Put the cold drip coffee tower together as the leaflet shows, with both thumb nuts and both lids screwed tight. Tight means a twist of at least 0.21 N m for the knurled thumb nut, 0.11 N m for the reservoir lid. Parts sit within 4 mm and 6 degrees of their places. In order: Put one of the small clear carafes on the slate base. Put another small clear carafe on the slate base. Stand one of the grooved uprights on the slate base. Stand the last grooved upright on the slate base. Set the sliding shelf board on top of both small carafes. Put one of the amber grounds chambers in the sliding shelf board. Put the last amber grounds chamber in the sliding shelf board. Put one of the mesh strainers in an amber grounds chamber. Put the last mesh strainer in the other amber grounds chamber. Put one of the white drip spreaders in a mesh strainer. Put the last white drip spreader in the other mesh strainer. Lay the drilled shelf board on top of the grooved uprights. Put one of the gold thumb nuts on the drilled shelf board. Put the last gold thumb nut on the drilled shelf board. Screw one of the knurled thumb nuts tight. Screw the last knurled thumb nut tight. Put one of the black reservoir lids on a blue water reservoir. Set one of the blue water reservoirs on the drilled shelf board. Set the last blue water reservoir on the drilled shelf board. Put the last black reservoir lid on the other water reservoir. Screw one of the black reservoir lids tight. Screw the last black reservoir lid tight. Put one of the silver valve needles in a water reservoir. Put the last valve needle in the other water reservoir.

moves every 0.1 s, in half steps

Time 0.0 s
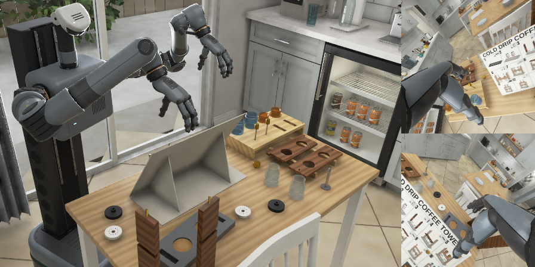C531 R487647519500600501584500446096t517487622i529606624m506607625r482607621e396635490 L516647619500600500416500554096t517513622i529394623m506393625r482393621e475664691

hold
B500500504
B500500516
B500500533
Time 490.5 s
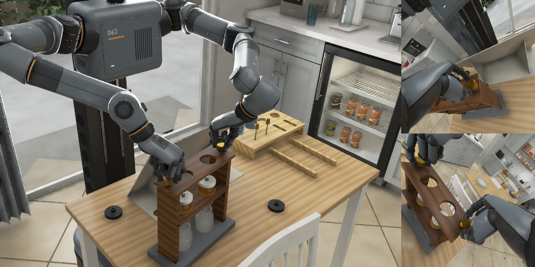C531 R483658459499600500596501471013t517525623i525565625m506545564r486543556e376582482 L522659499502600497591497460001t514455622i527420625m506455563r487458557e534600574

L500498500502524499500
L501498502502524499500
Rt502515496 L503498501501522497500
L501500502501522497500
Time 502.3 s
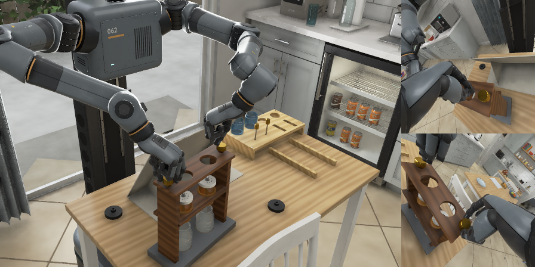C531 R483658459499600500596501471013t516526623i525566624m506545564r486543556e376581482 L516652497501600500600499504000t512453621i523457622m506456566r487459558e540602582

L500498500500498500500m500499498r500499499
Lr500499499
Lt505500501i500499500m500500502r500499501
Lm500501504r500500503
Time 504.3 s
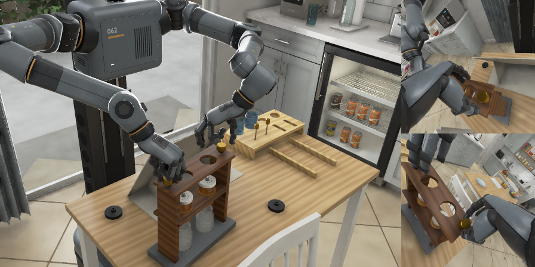C531 R483658459499600500596501471013t516526623i525566624m506545564r486543556e376581482 L516652498501600500599499514067t517495624i527413625m506411625r487460567e541602585

Rt504514497i499485496 L505500507500474500500t500493500i499505500m500510500
L505500509500470500500t500495500i500505500m500505500
L505502509498468501500t500499500i500501500m500501500
L505502509498468501500t500495500i500504500m500502500r500500499
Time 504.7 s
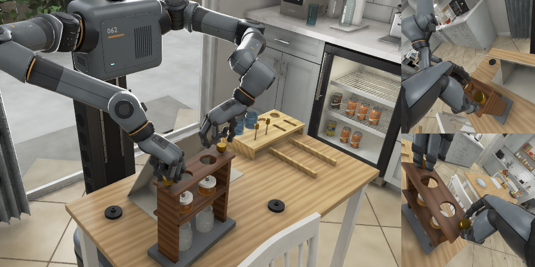C531 R483658459499600500596501471013t517525623i525565625m506545564r486543556e376580482 L518653500501600500593499536055t517489624i527418625m506417625r487460567e545602592

L507502508500468500500t500499500i500501500r500499500
L505502507501468502500t500497500i500502500m500503500
L505502507501468502500t500501500i500499500m500500499r500500501
L505502509500468500500m500499500e512488534
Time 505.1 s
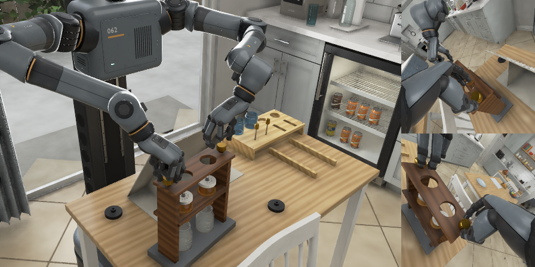C531 R483658459499600500596501471013t517525623i525565625m506545564r486543556e376580482 L519653501500600501582500558051t517487624i527420625m506420624r487460567e548602600

L505502509500468500500t500501500m500499500
L505504509500468500500
L505508507500472500500
L503512503498474501500
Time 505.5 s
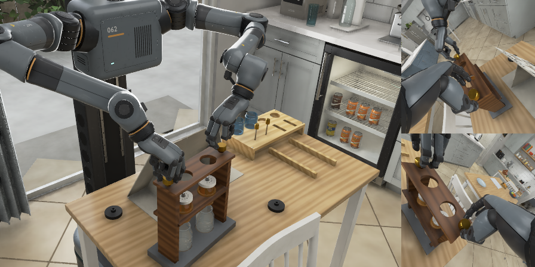C531 R483658459499600500596501471013t517525623i525565625m506545564r486543556e376580482 L520654503500600501567500575052t517488624i527419625m506419625r487460567e550600606

L501518502500478500500
L503518501500482500500
L502518499500484500500
L500514500500488500500
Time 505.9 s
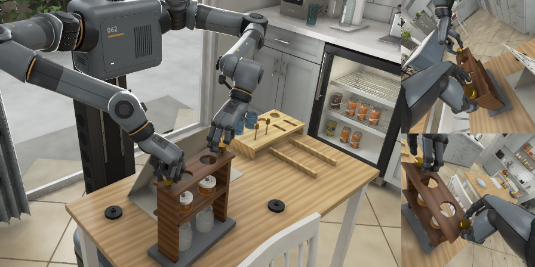C531 R483658459499600500596501471013t517525623i525565625m506545564r486543556e376580482 L520658503500600501556499583052t517488624i527419625m506419625r487460567e550601609

L498508501499492498500
L500504500
L500502500
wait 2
Lt500496500i500504500m500504500
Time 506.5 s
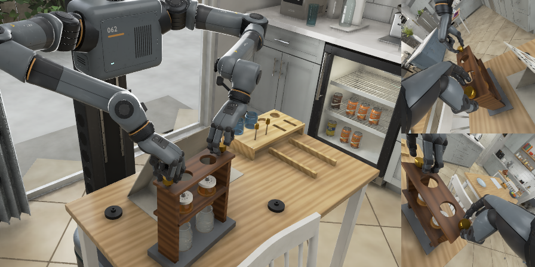C531 R483658459499600500596501471013t517525623i525565625m506545564r486543556e376580482 L520659503501600500554499584052t517488624i527419625m506419625r487460567e550601609

Lt500495500i500505500m500505500
Lt500495500i500505500m500505500
Lt500496500i500505500m500505500
Lt500496500i500505500m500505500
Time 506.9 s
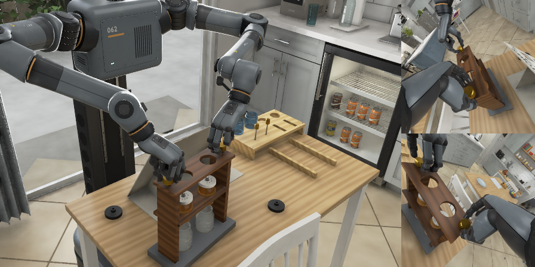C531 R483658459499600500596501471013t517525623i525565625m506545564r486543556e376580482 L520659503501600500554499584041t517483624i526425625m506425625r487460567e550601609

Lt500496500i500505500m500505500
Lt500496500i500505500m500505500
Lt500495500i500505500m500505500
Lt500495500i500505500m500505500
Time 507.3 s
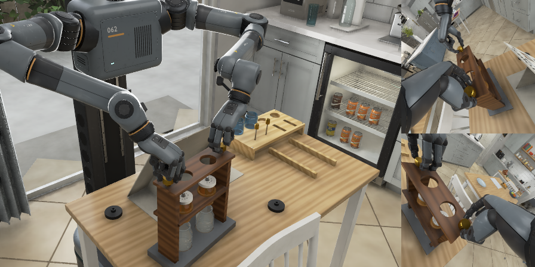C531 R483658459499600500596501471013t517525623i525565625m506545564r486543556e376580482 L520659503501600500554499584030t517478624i526431625m506431625r487460567e550601609

Rt503516496i499487496 Lt500495500i500505500m500505500
Lt500499500i500505500m500505500
Li499505500m500501500
Lt500491498i500503499m500503499r500500499
Lt502480495i500507498m500507497r500500497
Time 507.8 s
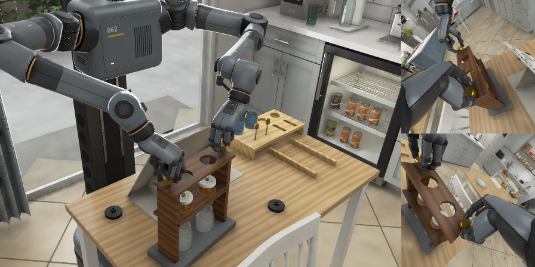C531 R483658459499600500596501471013t517525623i525565625m506545564r486543556e376580482 L520659503501600500554499584024t517476624i525436625m506435625r487460567e550601609

Lt503472491i499511496m500511495
Lt503473491i499512496m500512495r500500497
Lt503473491i499514496m500513495r500500497
Lr500500497
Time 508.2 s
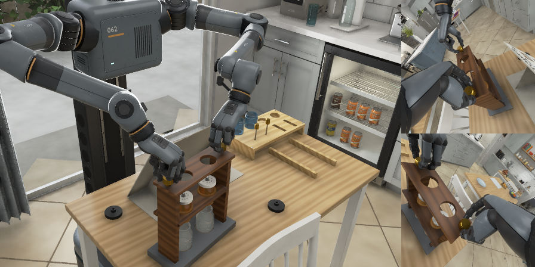C531 R483658459499600500596501471013t517525623i525565625m506545564r486543556e376580482 L520659503501600500554499584021t516473624i525436625m506435624r487460563e550601609

Lr500500497
hold
Li499513495r500500497
hold
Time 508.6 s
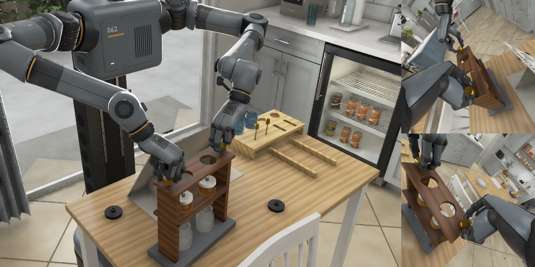C531 R483658459499600500596501471013t517525623i525565625m506545564r486543556e376580482 L520659503500600500554499584021t516474624i525436625m506436625r487460559e550601609

hold
L500500500500506500500r500499498
L500500500500512500500
L500500500500516500500e499496492
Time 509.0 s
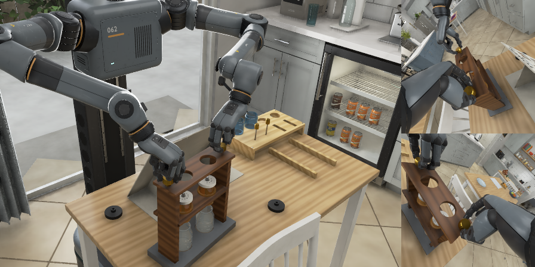C531 R483658459499600500596501471013t517525623i525565625m506545564r486543556e376580482 L520659503501600500559499581021t517474624i525436625m506436625r487459557e550601609

L500500500500516500500r500498499
L500500500500516500500
L500500500501518502500
L500500500501518502500
